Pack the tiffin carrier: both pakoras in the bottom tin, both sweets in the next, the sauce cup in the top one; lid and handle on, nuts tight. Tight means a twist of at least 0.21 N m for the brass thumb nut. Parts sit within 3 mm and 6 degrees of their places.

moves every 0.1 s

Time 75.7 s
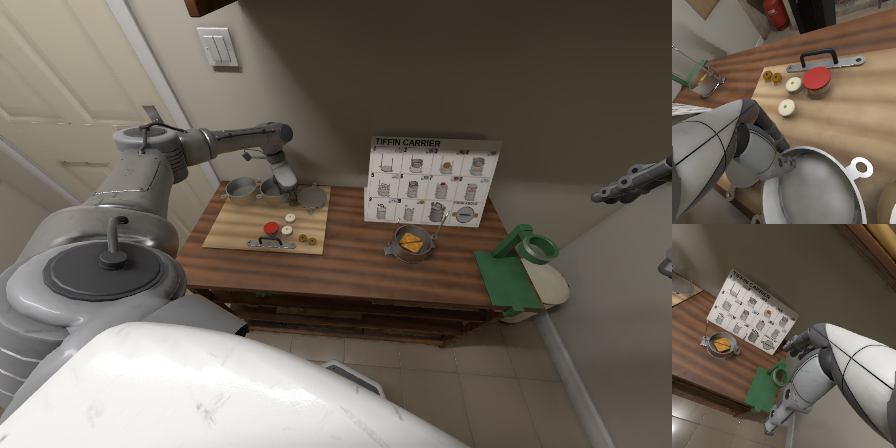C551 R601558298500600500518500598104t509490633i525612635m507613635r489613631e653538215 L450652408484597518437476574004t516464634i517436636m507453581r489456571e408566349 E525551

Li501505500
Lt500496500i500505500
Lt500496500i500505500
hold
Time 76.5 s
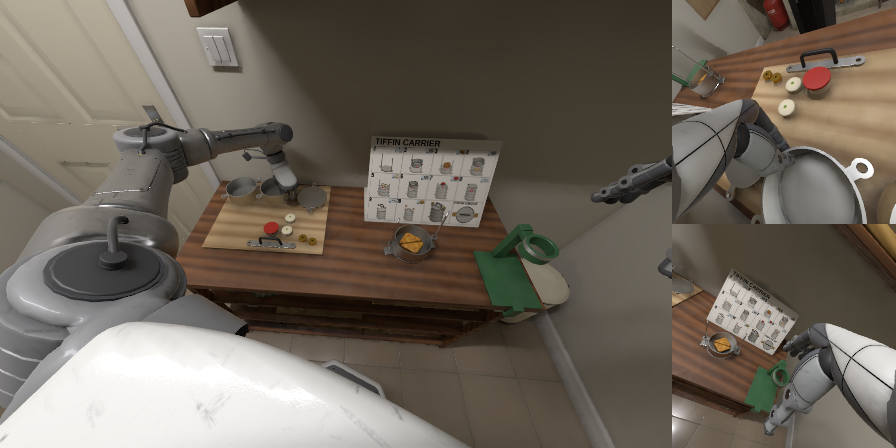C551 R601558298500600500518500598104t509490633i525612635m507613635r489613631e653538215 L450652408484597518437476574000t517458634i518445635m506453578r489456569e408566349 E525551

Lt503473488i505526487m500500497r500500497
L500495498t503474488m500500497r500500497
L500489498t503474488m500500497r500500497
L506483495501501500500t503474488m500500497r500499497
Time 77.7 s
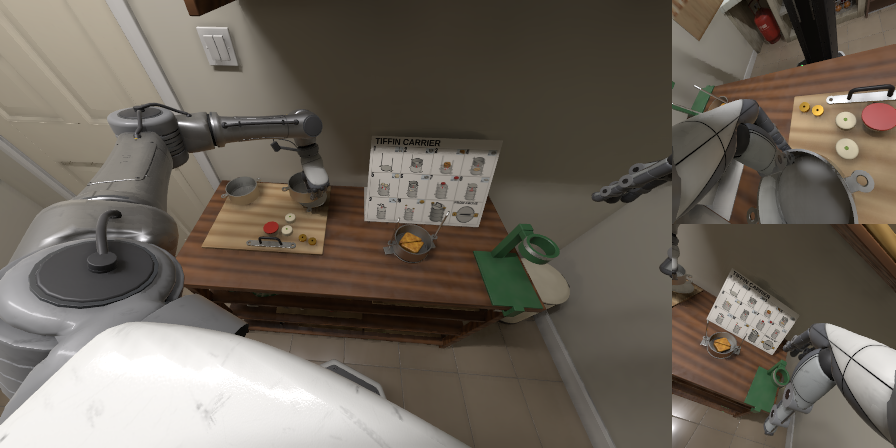C551 R601558298500600500518500598104t509490633i525612635m507613635r489613631e653538215 L482633390487597521448475582000t517458634i518445635m507452568r489454560e411558352 E525551

L549478470499507500500t503474488e526494511
L549478470500507500500t503473488e530495512
L549478470500506500500t503473488
L549478471500506499500t503473488
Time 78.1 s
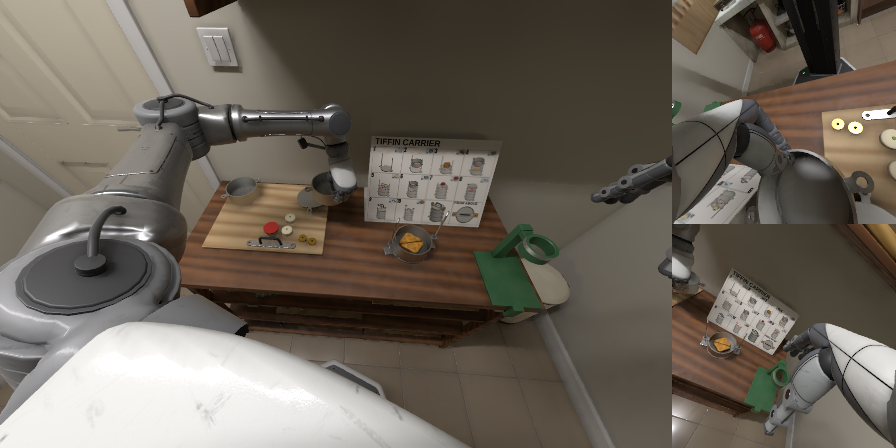C551 R601558298500600500518500598104t509490633i525612635m507613635r489613631e653538215 L503624378489597522456475587000t517458634i518445635m507452568r489454560e422556356 E525551

L549478471500507499500t503473488
L548478471500507500500t503473488
L548478471500506500500t503473488
L548478471500506500500t503473488e546492506
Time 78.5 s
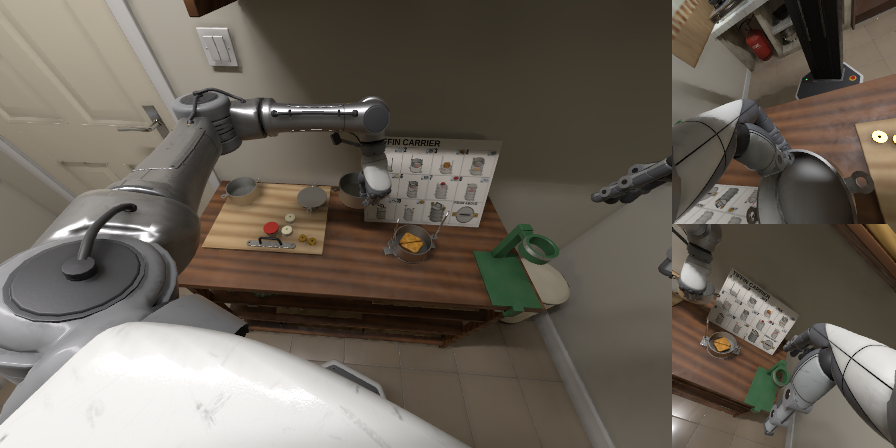C551 R601558298500600500518500598104t509490633i525612635m507613635r489613631e653538215 L524616366491597523465475590000t517458634i518445635m507452568r489454560e439555360 E525551

L548479471500507499500t503473488e547490504
L549481470500507499500t503473488
L549485470500507500500t503473488
L549491470500507500500t503473488
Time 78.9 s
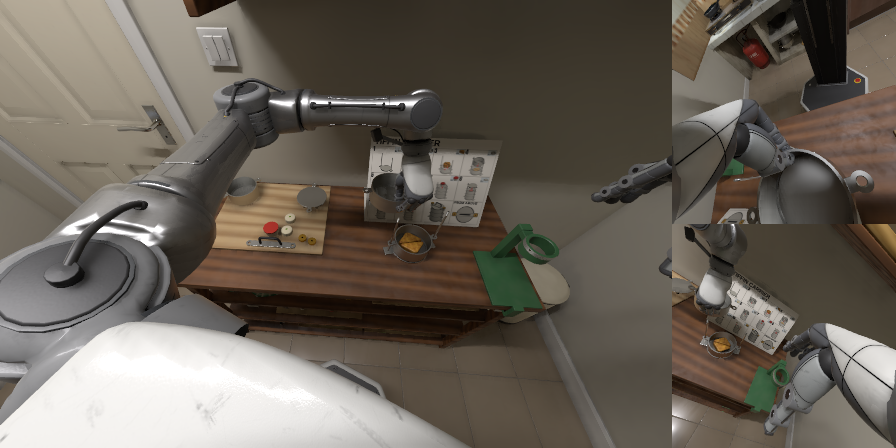C551 R601558298500600500518500598104t509490633i525612635m507613635r489613631e653538215 L546608354493597523475476594000t517458634i518445635m507452568r489454560e460551361 E525551

L549497470501507499500t503473488
L543507473501506499500t503473488
L531520481501504499500t504473488e535511490
L517526489500502499500t504473488i505525487e522515492
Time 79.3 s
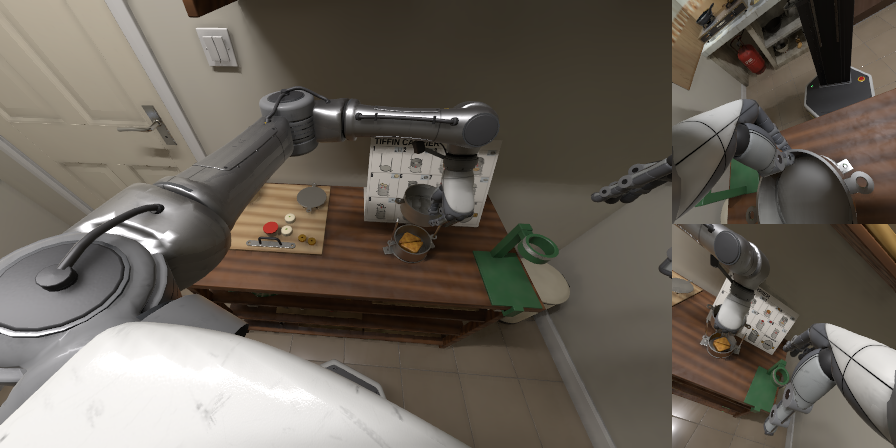C551 R601558298500600500518500598104t509490633i525612635m507613635r489613631e652538215 L564611343495597524483475595000t517458634i518445635m507452568r489454560e479554357 E525551

L506522496t504473488e508512496
L500514499t504473488
L498506500t503473488
Lt503473488
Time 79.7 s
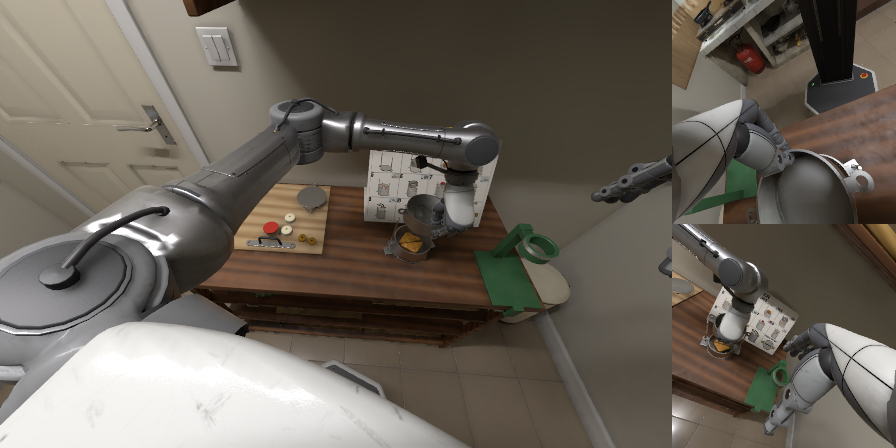C551 R601558298500600500518500598104t509490633i525612635m507613635r489613631e653538215 L566618342495597524483476596000t517458634i518445635m507452568r489454560e481557356 E525551

L498499499t503473488
Lt503473488
Lt503473488
Lt503473488
Lt503473488
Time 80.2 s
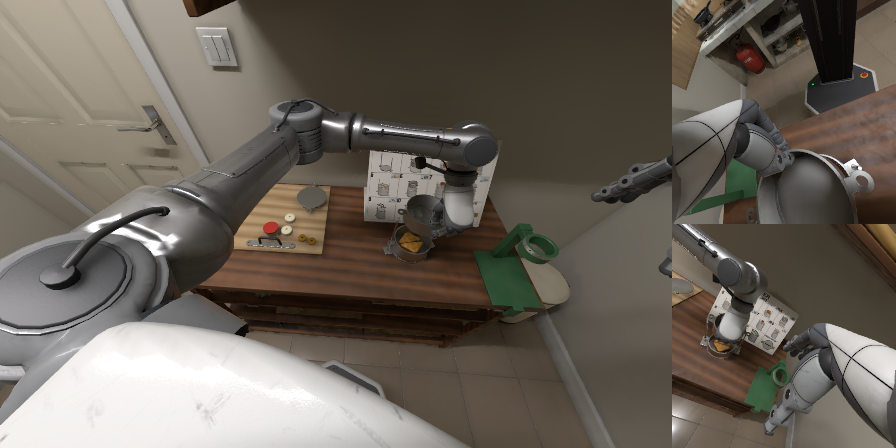C551 R601558298500600500518500598104t509490633i525612635m507613635r489613631e653538215 L566618342496597524483476595000t517458634i518445635m507452568r489454560e481557356 E525551

Lt503473488
Lt503473488
Lt504473488
L497499500t504473488
Lt504473488
Lt504473488
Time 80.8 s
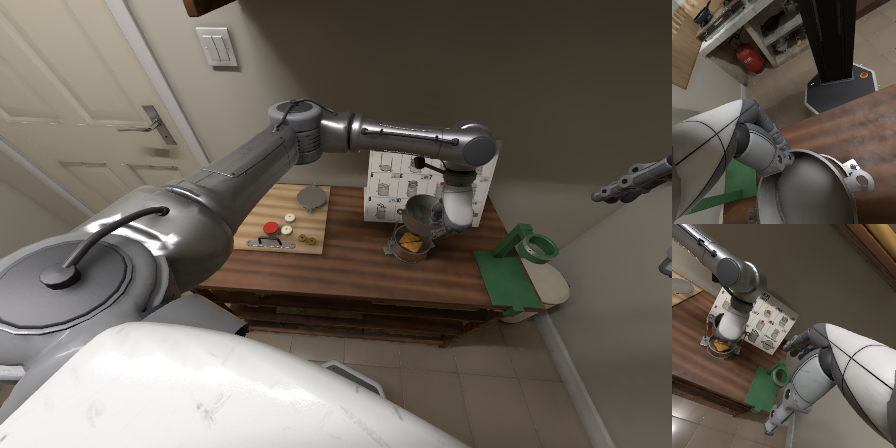C551 R601558298500600500518500598104t509490633i525612635m507613635r489613631e653538215 L565618342496597524483476595000t517458634i518445635m507452568r489454560e480557356 E525551

Lt504473488
Lt504473488
Lt504473488
L500498499502496497500t504473488
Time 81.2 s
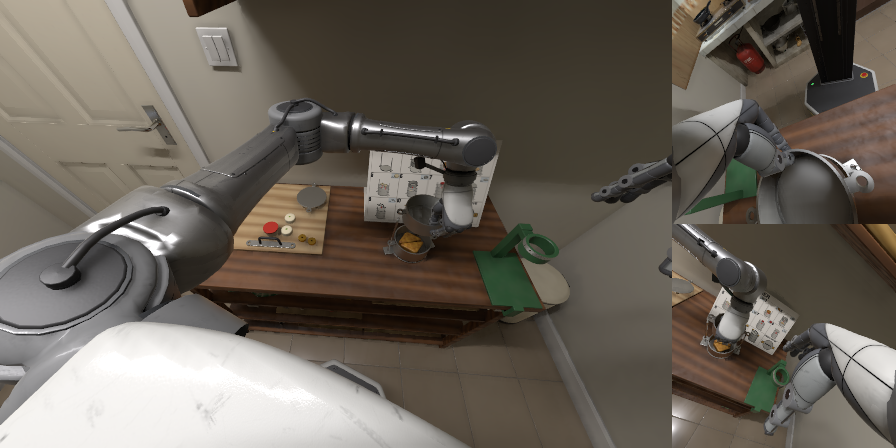C551 R601558298500600500518500598104t509490633i525612635m507613635r489613631e653538215 L566618342496597524482475595000t517458634i518445635m507452568r489454560e480557356 E525551

L501497499503492495500t504473488
L500497499503490495500t504473488
L500497499503491495500t504473488
Lt504473488
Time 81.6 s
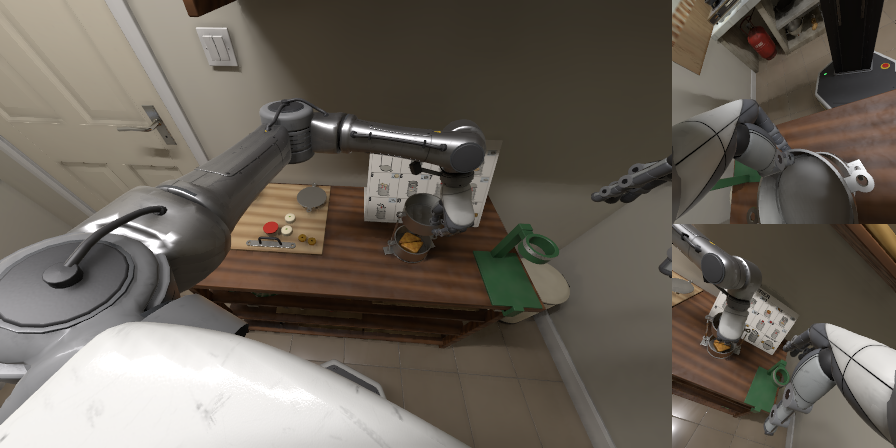C551 R601558298500600500518500598104t509490633i525612635m507613635r489613631e653538215 L567618342499596528468473591000t517458634i518445635m507452568r489454560e476558357 E525551

L500498499501498498500t504473488
L499499499t504473488
L498499499500500500500t504473488
Lt504473488
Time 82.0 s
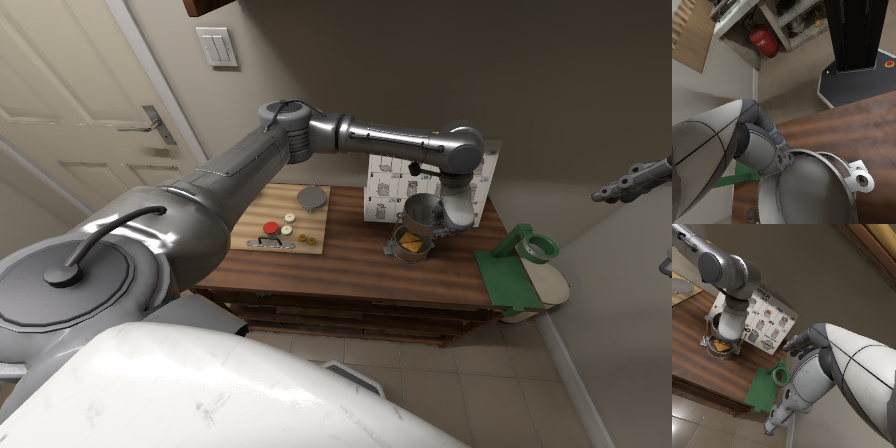C551 R601558298500600500518500598104t509490633i525612635m507613635r489613631e653538215 L567618342499596528467473591000t517458634i518445635m507452568r489454560e475558358 E525551

Lt504473488
Lt504473488
Lt504473488
L499499499t504473488
L499502499499501503500t504473488
L498506500498501505500t504473488
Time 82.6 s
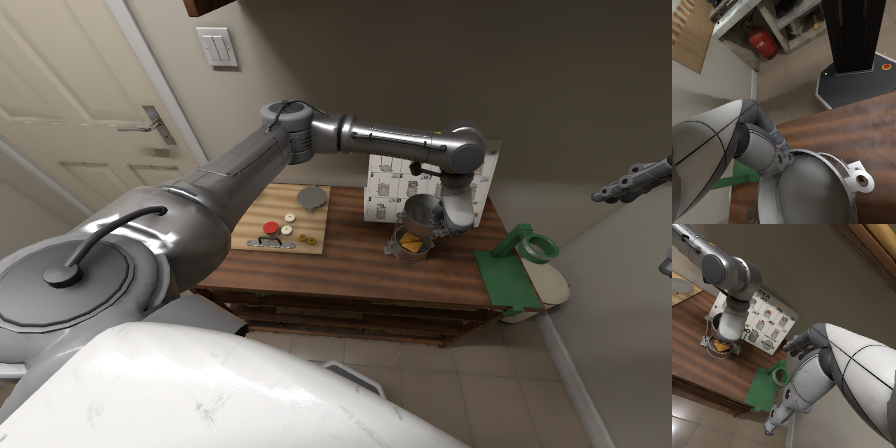C551 R601558298500600500518500598104t509490633i525612635m507613635r489613631e653538215 L567619342497596527469474591000t517458634i518445635m507452568r489454560e476558357 E525551

L499509500498501504500t504473488
L499510499t504473488
L498510499t504473488
L498509499t504473488
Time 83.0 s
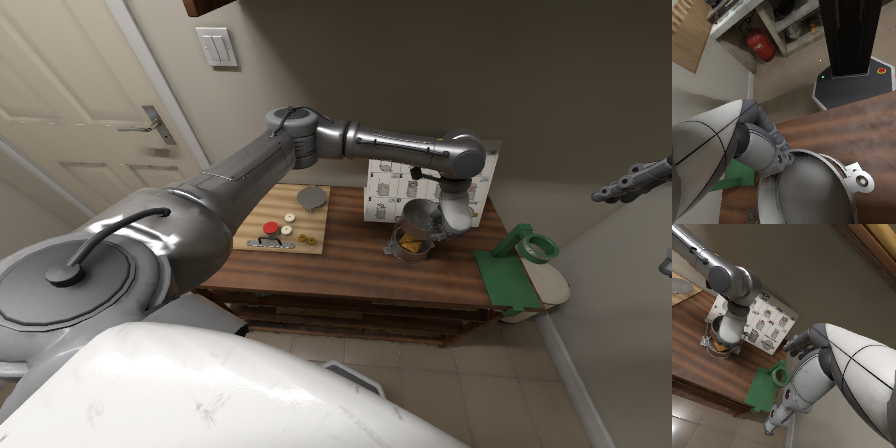C551 R601558298500600500518500598104t509490633i525612635m507613635r489613631e653538215 L566623342495597525470474592000t517458634i518445635m507452568r489454560e478560356 E525551

L498505499t504473488i505524488
L499501499t504473488
Lt504473488
Lt504473488
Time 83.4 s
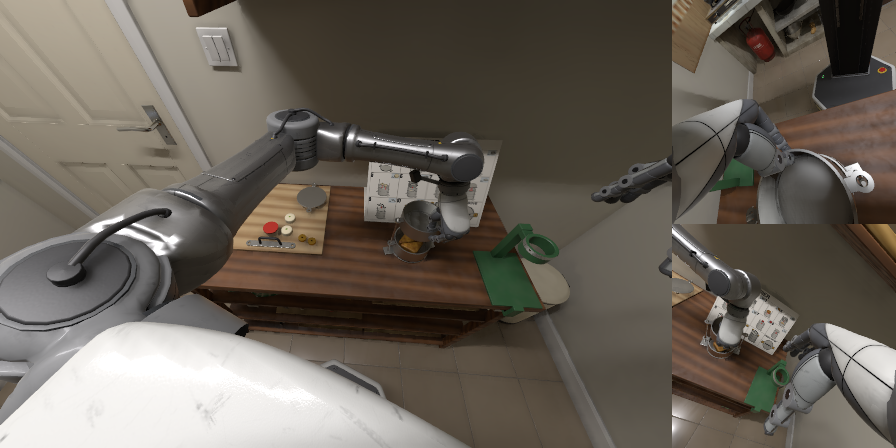C551 R601558298500600500518500598104t509490633i525612635m507613635r489613631e653538215 L566624342495597525470474592000t517458634i518445635m507452568r489454560e478561356 E525551

Lt504473488
Lt504473488
Lt504473488
Lt504473488
L499500500t504473488
L499506500499500500500t504473488
L498513500t504473488
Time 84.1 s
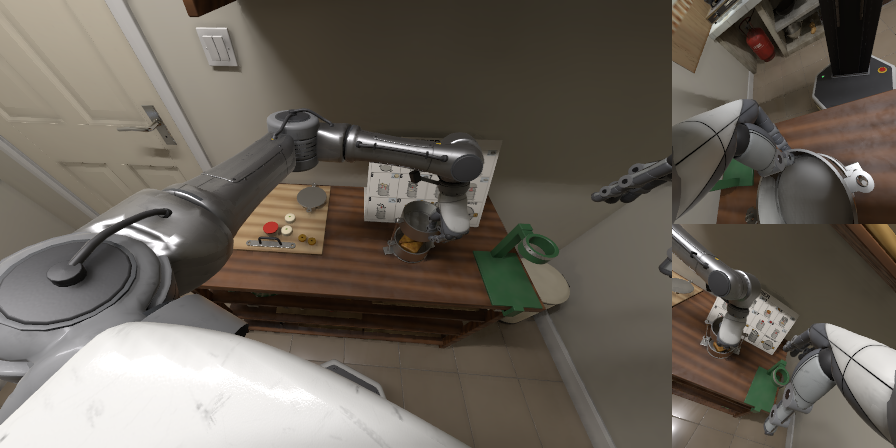C551 R601558298500600500518500598104t509490633i525612635m507613635r489613631e653538215 L566626342495597525470475592000t517458634i518445635m507452568r489454560e478562356 E525551

L498522500499500499500t504473488
L498528499t504473488
L498528499t504473488
L499523499t504473488
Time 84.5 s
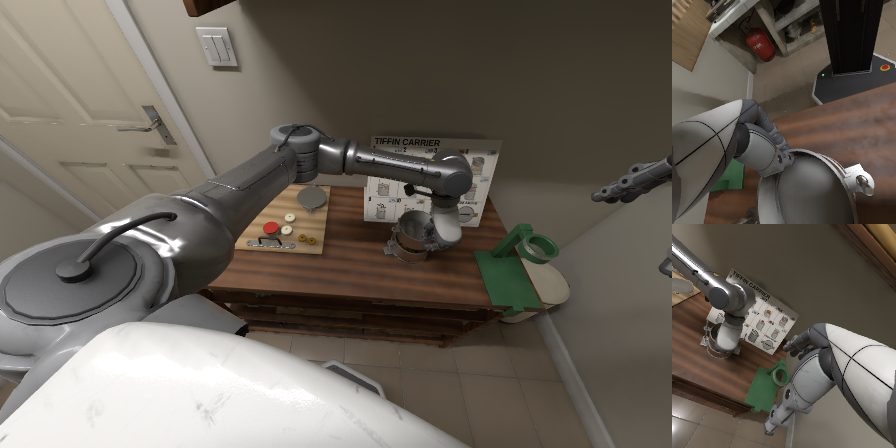C551 R601558298500600500518500598104t509490633i525612635m507613635r489613631e653538215 L566637342495597523470476592000t517458634i518445635m507452568r489454560e478569354 E525551

L499516499t504473488e504506497
L499510499t504473488e503503498
Lt504473488
Lt504473488
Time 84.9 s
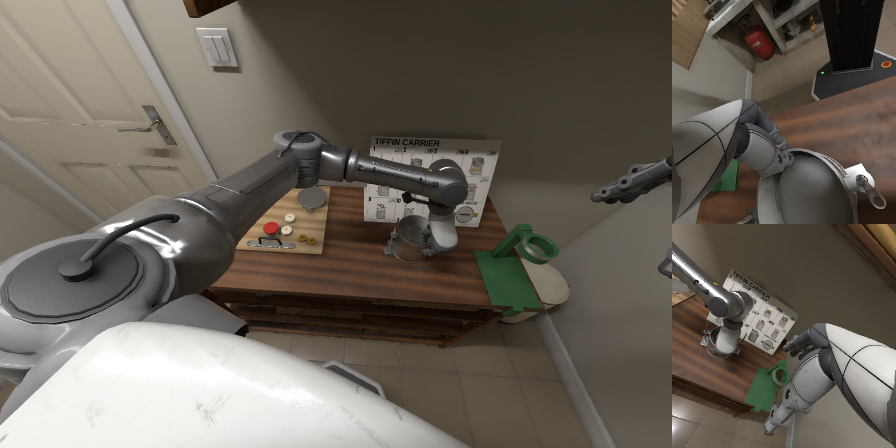C551 R601558298500600500518500598104t509490633i525612635m507613635r489613631e653538215 L566642342495597524470476592000t517458634i518445635m507452568r489454560e479571354 E525551

L498501500t504472487
Lt504473487
Lt504473488
Lt504473488
Lt504473488
Lt504473487
L499499500t504473487
Lt504473487
Lt504473488
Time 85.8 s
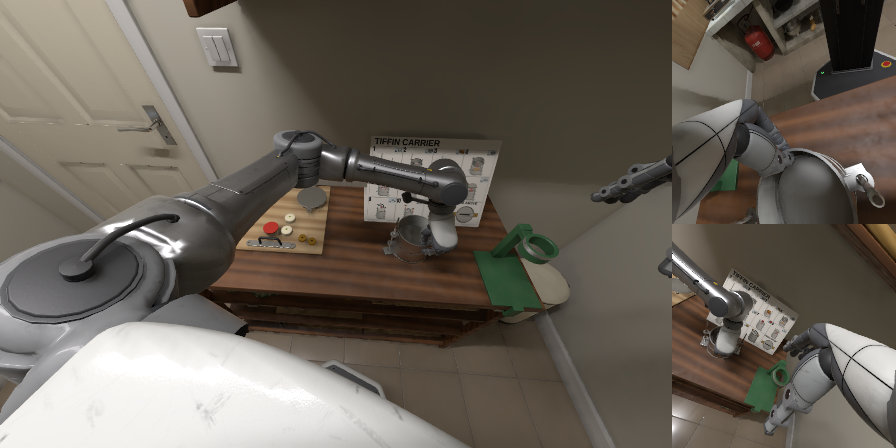C551 R601558298500600500518500598104t509490633i525612635m507613635r489613631e653538215 L566642342495597524470476592000t517458634i518445635m507452568r489454560e479571354 E525551

Lt504473488
Lt504473488
Lt504473488
Lt504473488
Lt504473487
Lt504474489i505523489
Lt502487495i502511495
L499501499t500501500i500500499
Li500499500
hold
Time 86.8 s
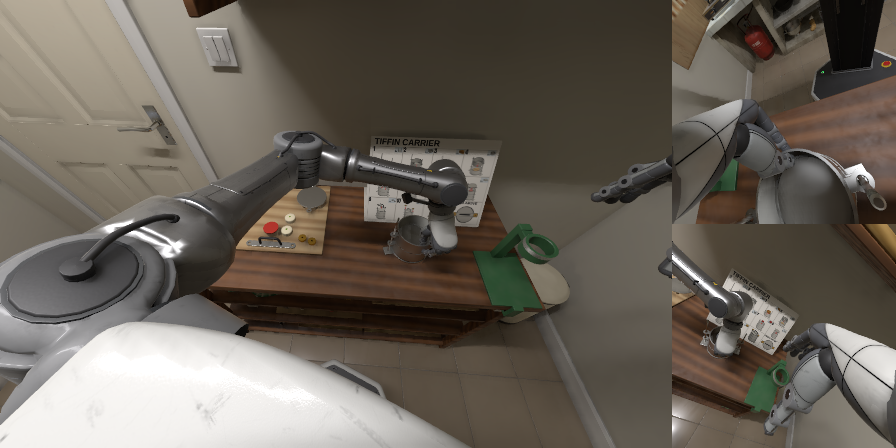C551 R601558298500600500518500598104t509490633i525612635m507613635r489613631e653538215 L566642342495597524470476592000t517460634i518443635m507452568r489454560e479571354 E525551

L498500500t500500499i500499500
Lt500501500i500499500
Lt499505500i499494500m500500501r500501501
Lt498509500i498488499m500501505r500502505
Lt498510500i498485500m500501504r500503507
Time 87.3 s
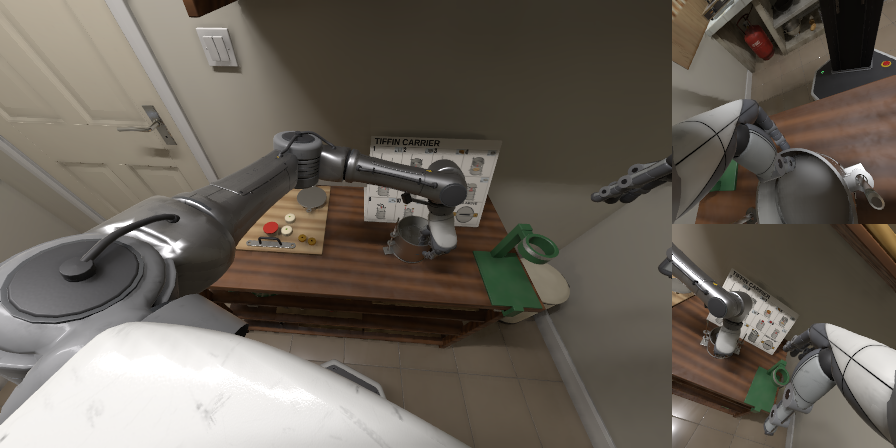C551 R601558298500600500518500598104t509490633i525612635m507613635r489613631e653538215 L566642342495597524470476592007t516467634i517435634m507452571r489455563e479571354 E525551

Li499490500m500501508r500502507
Lt500502501i500495501m500500505r500501506
Lm500499504r500500504
Lm500500502
